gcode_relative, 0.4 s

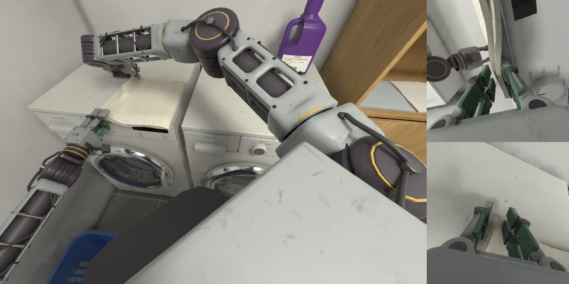R 862 -184 49, 59 -45 -67, -59 -80 1, 31. L 693 3 11, 71 -70 6, 4 -4 -100, 22. Camera 87 -46 423, 50 -38 -78, -61 -79 0

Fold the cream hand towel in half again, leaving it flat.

T1 G91 G1 X24.8 Y28.7 Z3.1 A0.1 B-0.2 C1.4 S39.7
T2 G91 G1 X0.1 Y-0.1 Z-0.1
